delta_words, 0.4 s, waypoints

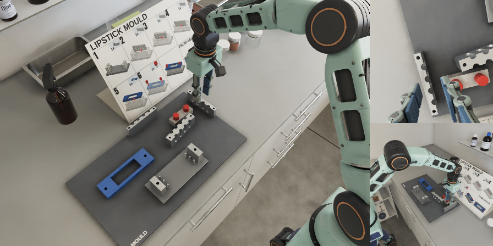R 59 777 681, 0 100 -1, -69 0 -73, 34. Base. Camera 1785, 0 81 58, 100 0 0

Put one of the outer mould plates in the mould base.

R right 2 down 3 away 11 tipaway 0
